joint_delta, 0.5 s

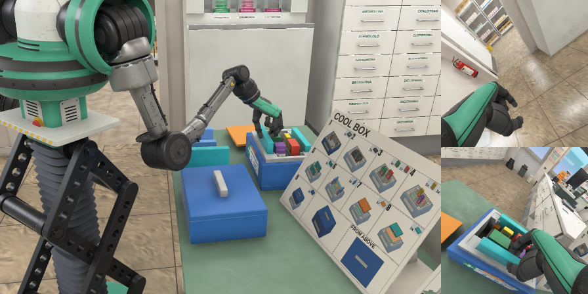R joints 6 13 2 112 -12 -89 45, 464 -343 135, 3 3 -100, 68 -74 0, 14, tips 14 31 124, 24 60 126, 6 60 125, -10 43 56, -22 42 50. L joints -2 24 34 111 11 -85 20, 381 545 172, 0 0 -100, -70 -71 0, 11, tips 16 -28 124, 15 -66 126, 6 -43 74, -10 -40 66, -21 -40 60. Torso joints 367. Base. Camera -587 -923 630, 74 53 -41, 59 -81 1

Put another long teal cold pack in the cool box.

R489497498484495527509501t500499500i500501500m500501500r500500500l500500500 L500500500500500500500499t500500500i500500500m500500500r500500500l500500500 B500500500
